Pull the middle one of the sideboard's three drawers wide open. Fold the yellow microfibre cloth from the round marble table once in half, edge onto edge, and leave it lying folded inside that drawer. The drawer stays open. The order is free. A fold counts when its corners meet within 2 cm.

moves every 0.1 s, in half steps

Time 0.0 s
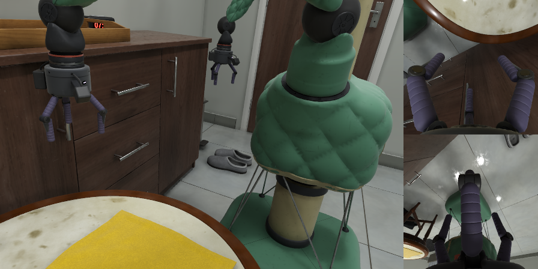C523 R524570566500600500543500590102e572436556 L431566393500600500457500410102e494445387

R502498500 L502496500
R495500493502496500500 L504498499500496500500
R486502479502490500495 L507498495500488500493
R473508460506480503500 L512502490500474500500
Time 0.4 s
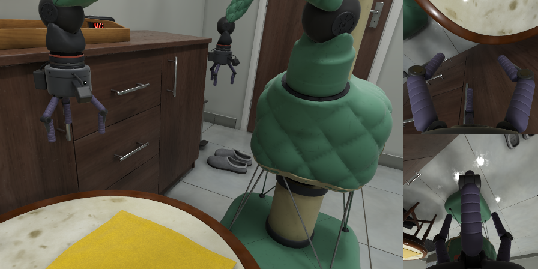C523 R522571564500600501541499591097e571437556 L431566393500600500460500408099e494445387

R460512443507472503493 L519504483500460500487
R448516429509464504500 L525506478500446500500
R439520417509460504496 L530508473500436500494
R434522410511456504500 L534510470500428500500
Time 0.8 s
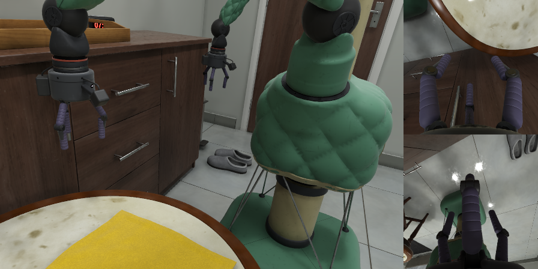C523 R514573554498600505523495597089e565438551 L435568389500600500487500401083e496444385

R433524406511454506496 L537512468500424500493
R431522405511452506500 L537510468500424500500
R431522403511452506496 L537512468500424500494
R431522403511452506500 L534510470500424500500
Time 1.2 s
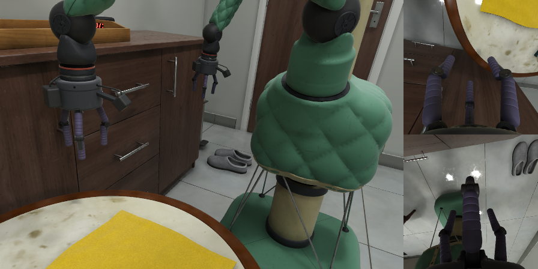C523 R503577539494599511499489599081e555442543 L440570384500600500527500404070e498443382

R431522403513452507497 L534510470498422500494
R431524403513452507500 L536512470498422500500
R429524403511452506496 L536510470498422500495
R429524403511452504500 L537510468500422500500
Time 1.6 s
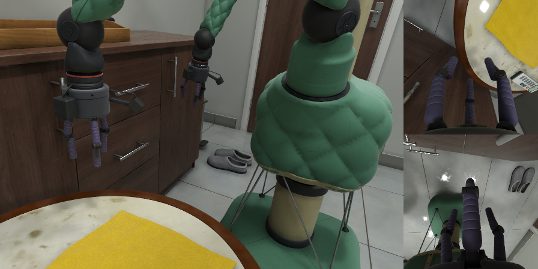C523 R492581524488598515474482595073e545447532 L445572380500600500563500423059e500443380

R429522403511452504496 L537510468500424500496
R429522403511452506500 L535510468500424500500
R429522403511452506497 L537512468500424500496
R429522403511452506500 L536512470500422500500
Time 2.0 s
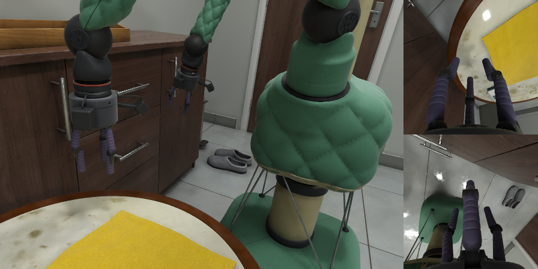C523 R481585510482597517452476584066e537452521 L450575375500600500589500454051e503443377

R429522403511452506496 L537510468500422500497
R429522403511452506500 L536510470500422500500
R429522403511452506496 L537510468500424500496
R431524405513452507500 L536512470500424500500
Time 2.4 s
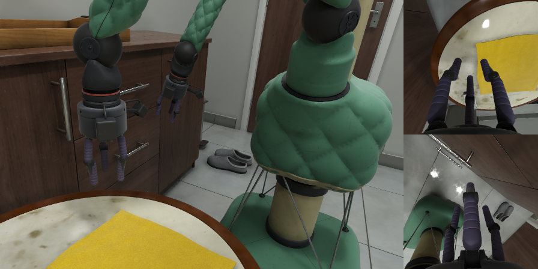C523 R470589495475595518433470568058e530458509 L456577370500600500600500494044e505444374

R430524407513450507500 L534510470498424500496
R431528415511454506497 L534512472498422500500
R432532428509460506500 L530512473498422500497
R437540447507468503500 L527512475500424500500
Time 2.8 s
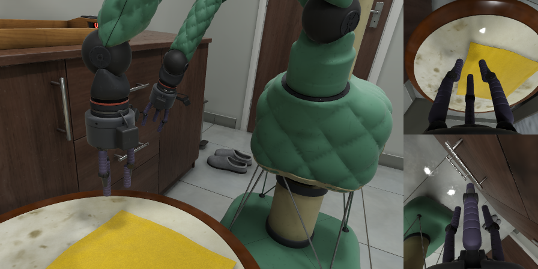C523 R459594482469593517420464548055e524466499 L460579365500600500594500534036e507444372

R442546464506476503500 L525514478500428500500
R444554483 L524526480500434500500
R447558498 L524544480500442500500
R456556508 L521556484500452500500
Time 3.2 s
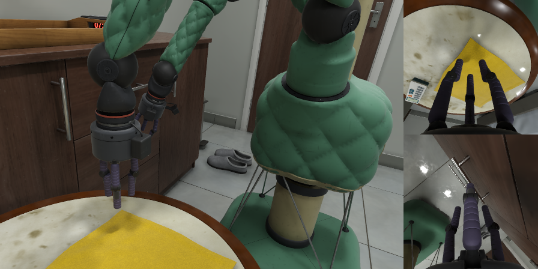C523 R450603479467593517416463540055e520476495 L464584362500600500577499564036e508447370

R463552513 L516562489500460500500
R473538513 L509548496500472502500
hold
L502512500
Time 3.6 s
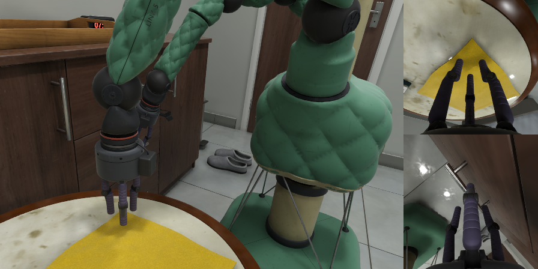C523 R446609480467593516416463540055e517485495 L465592361500600500566500575036e506453368

hold
hold
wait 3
L502494500
R502494500 L502492500
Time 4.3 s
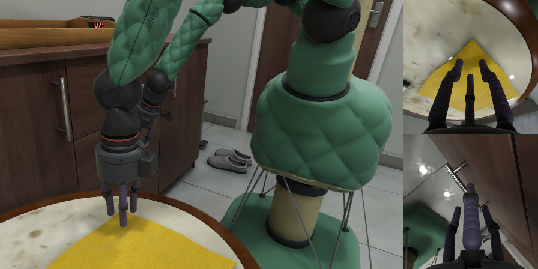C523 R446609480466593516416463540055e517485495 L465592361500600500566500575036e506454368

R504492503
hold
hold
R502498500
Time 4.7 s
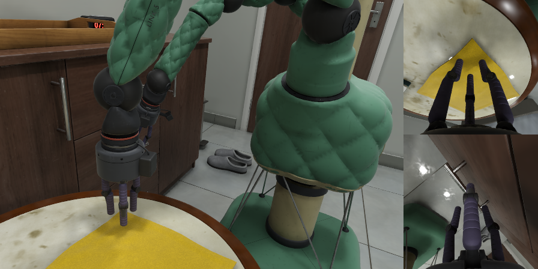C523 R446608481466593516416463540055e517484495 L465592361500600500566500575036e506453368

hold
hold
R499512506
R496528509
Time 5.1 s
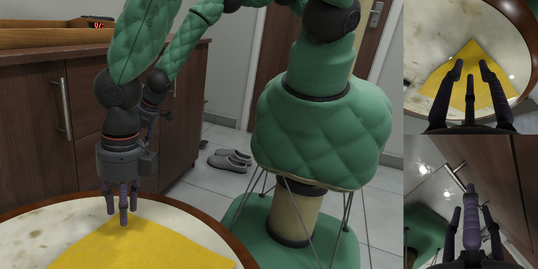C523 R446609481466593516416463540055e517485495 L465592361500600500566500575036e506453368

R493540513
R489542512
R488538510
R488536510
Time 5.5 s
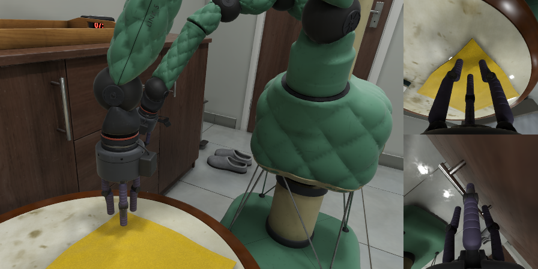C523 R444616483467593516416463540055e516492496 L465592361500600500566500575036e506453368

R488536508
R489534506500500502481
R491524504
R497516504500500502463
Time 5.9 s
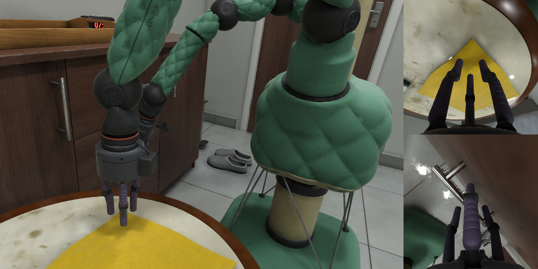C523 R442622484466593516417463541055e516498496 L465592361500600500566500575036e506453368

R500508502
R504506501500500500460
R504508499500500500460
R504506499500500500469
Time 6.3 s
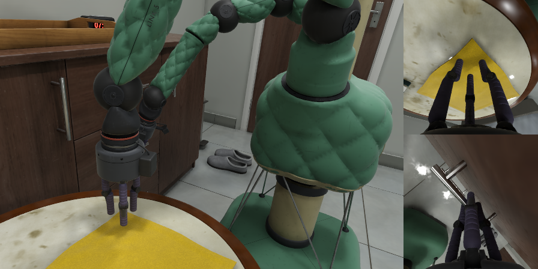C523 R443623484466593516416463540019e516500496 L465592361500600500566500575036e506453368

R502506500
hold
hold
R502508500
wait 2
R504508499
R516508493
R533506486498500498500
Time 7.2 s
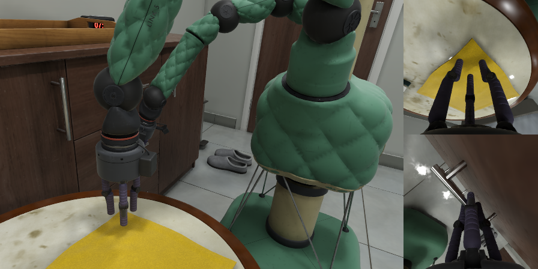C523 R443623484466593516416462540019e516500496 L465592361500600500566500575036e506453368

R560504473497498493500
R591502459
R618500447 L504494501
R632498440
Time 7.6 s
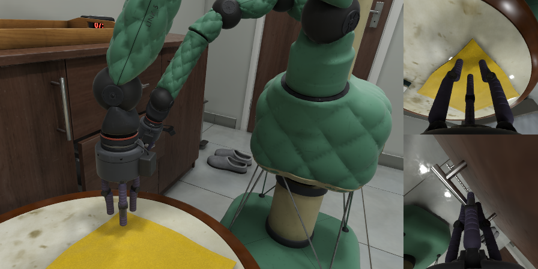C523 R451623479467593516416464540019e518496494 L465592361500600500566500575036e506453368

R636498437
R638496437
R638494437
R638494437
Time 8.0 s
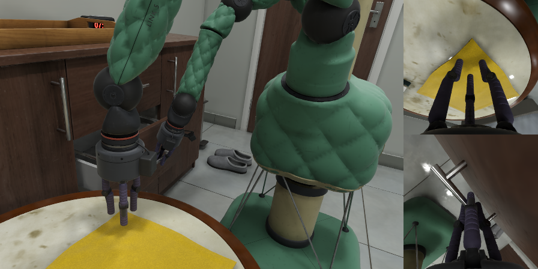C523 R471623470467593515416464540019e525490489 L465592361500600500566500575036e506453368

R636492437
R636490439498500498500
R632490440
R623488444
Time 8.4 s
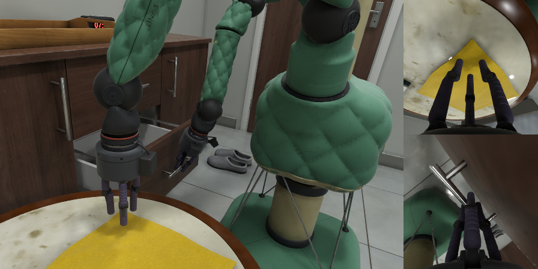C523 R491623461468593515416464540019e533486480 L465592361500600500566500575036e506453368

R607488451
R587486460
R571486469500500500500
R558488474501500504500
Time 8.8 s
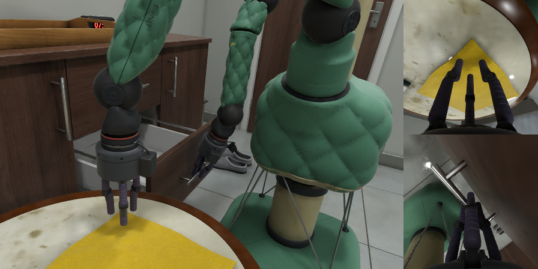C523 R505623454468594515416465540019e540484473 L465592361500600500566500575036e506453368

R551490477505500507500
R547492480504500509500
R536492484
R522492490503500505500
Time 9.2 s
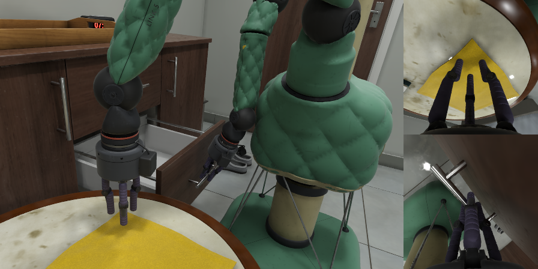C523 R511623451465592516417461540019e545484468 L465592361500600500566500575036e506453368

hold
hold
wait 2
L502498498
L505500495
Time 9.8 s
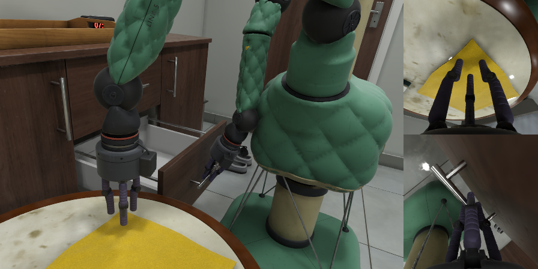C523 R512623450464592517417460540019e546484467 L465592361500600500566500575036e506453368

L506504491
L506506489
L506506489
L506506489
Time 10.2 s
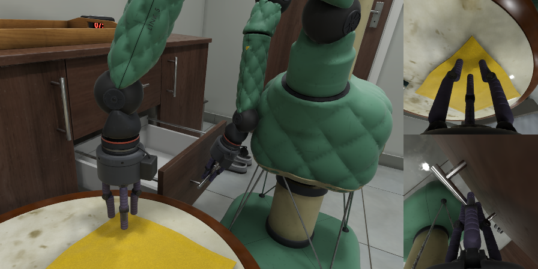C523 R512623450464592517417460539019e546484466 L466593360500600500566500575036e506454367

L508506489500502500500
L508506489
L508508491
L506508491
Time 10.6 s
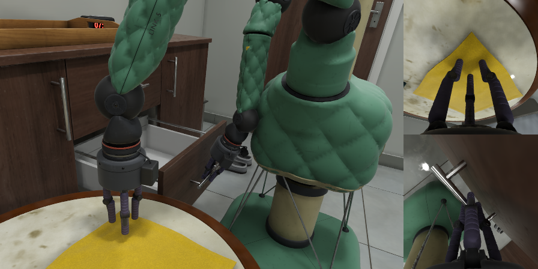C523 R512623450464592517417460539019e546485466 L467594358500600500567500575036e506455366

L506510491
L505510493
L503510496
L502510500
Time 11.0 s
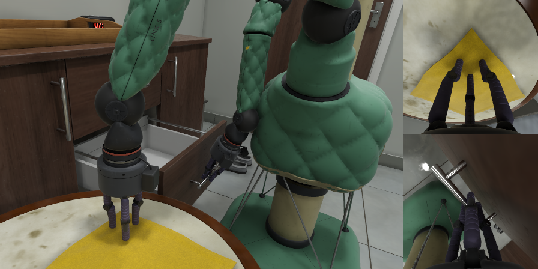C523 R512623450464591517417460539019e546485466 L467597357500600500567500575036e506457366

L502510500
L502510500
L502510500
L502510500
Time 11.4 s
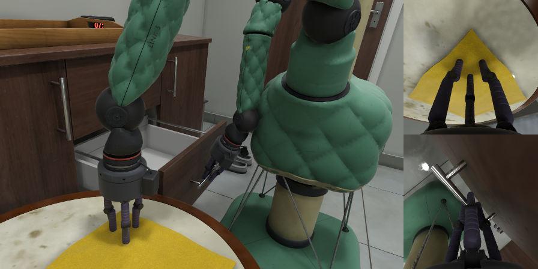C523 R512623450464591517417460539019e546485466 L467599357500600500567500575036e505459365

R502496500500500500500 L502496500
hold
hold
hold
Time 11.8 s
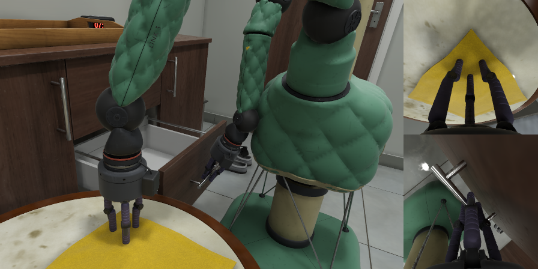C523 R512623450464591518417460539019e546485466 L467598357500600500567500575036e505459365

hold
hold
L502498500500500500488
hold
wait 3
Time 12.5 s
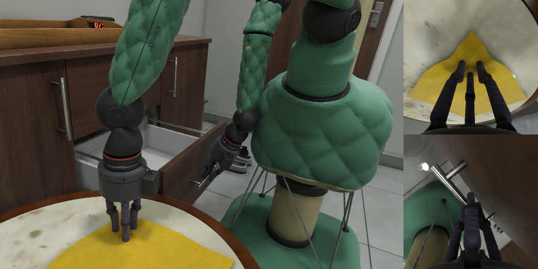C523 R512623450464591518417460539019e546485466 L467598357500600500567500575024e505459365

hold
L502498502500500500497
hold
hold
hold
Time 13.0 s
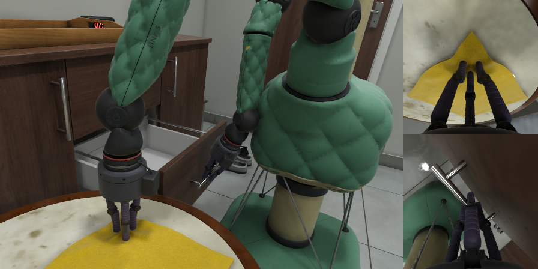C523 R512623450464591518417460539019e546485466 L467599357500600500567500575021e505459365

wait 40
L500498500500500500490
hold
L500496500
hold
hold
hold
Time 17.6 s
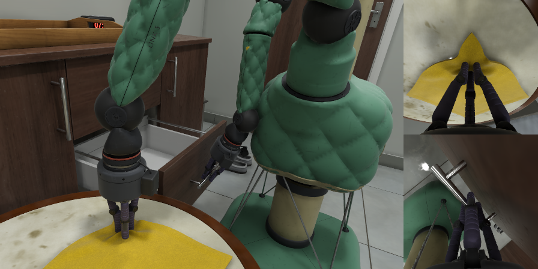C523 R512623450464591518417460539019e546485466 L467598357500600500567499575011e505459365

L502496500500500500494
L502496500500500500494
hold
L502498500
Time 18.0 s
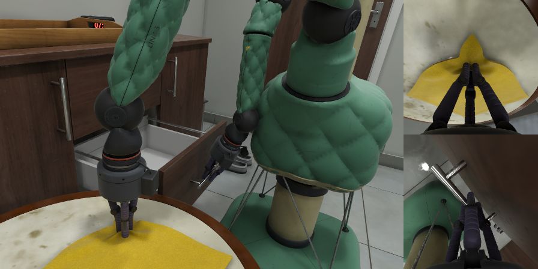C523 R512623450464591518417460539019e546485466 L467599357501600501567499575006e505459365

hold
hold
L502496500
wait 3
R502496500500500500520 L499490504
L497482507
R500496502 L494474509
R500494502 L492470509
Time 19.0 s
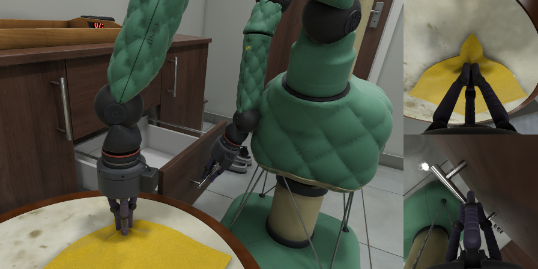C523 R512623450464591518417460539031e546484466 L467597357501600500567499575006e505458366

R497494504 L492470511500502500500
R498490502 L491470513502502500500
R504476499 L489470514502504500500
R513458494 L489470514504506501500
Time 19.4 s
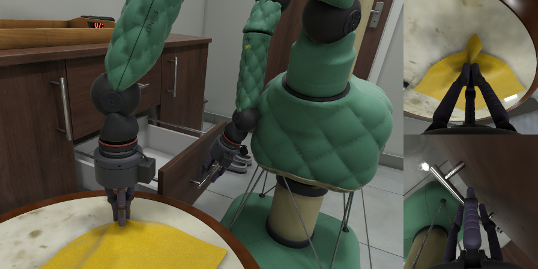C523 R512622451464592518417460539039e546484467 L465593359501600501567499574006e506455367

R519434487 L489474514506508501500
R522416480498506498500 L491478515510512502500
R512406472494518491500 L491482513512514502500
R503402464487534481500 L494486511514518501500
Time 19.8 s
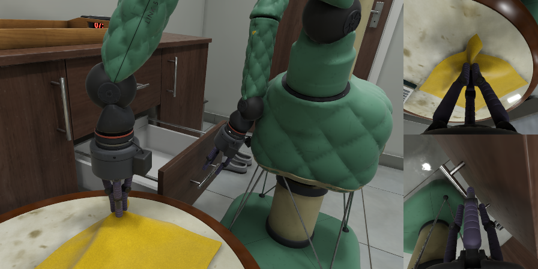C523 R514611448465592518418461542039e549473465 L463590361500600505571496570006e506453367

R492398458483548472500 L494488511514518501500
R483392450480556468500 L494488511514518501500
R476388444478560465500 L494488511514518501500
R473388442477562463500 L494486511514518503500
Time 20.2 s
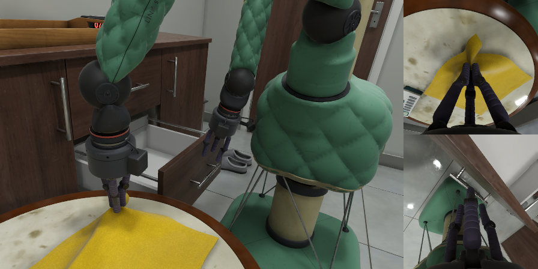C523 R512596441483597516428477565039e544458464 L462588363501599512578492563006e506452366

R463394440475564463500 L493488513514520501500
R457402439472564464500 L492486511514520503500
R449414439463560468500 L491486513514520501500
R442428442452554476500 L491486513514518501500
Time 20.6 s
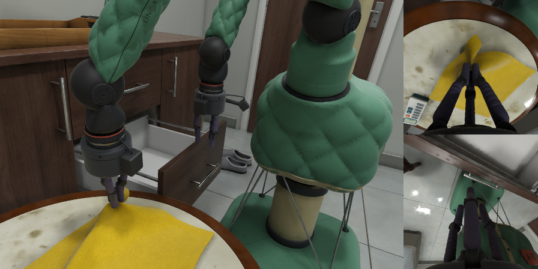C523 R506581433504600504451498587039e539449468 L461587364502598519584488554006e505453366

R433440446444552483500 L493488513514518501500
R424448449441550487497 L493488513514518503500
R416454451439550488497 L491488513514520503500
R411458452439550490500 L491486513516520503500
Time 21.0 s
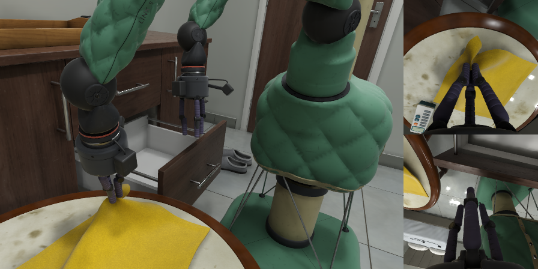C523 R496573424510596474476528593039e534448477 L459586366503597526588485544006e504454365

R407462454438552492500 L493486513514520501500
R405462453440552493500 L494488511514518501500
R405464453440552493500 L494488509512516500500
R407466454440552493500 L496490509510512500500
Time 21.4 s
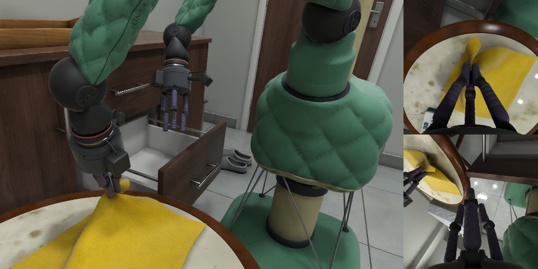C523 R482567417503583444502556583036e530453485 L458584368506594533592482534006e503455365

R417474455440550493500 L497490507508510500500
R425482457444548493500 L497492507508510502500
R434496453454538495500
R439512447468526496500
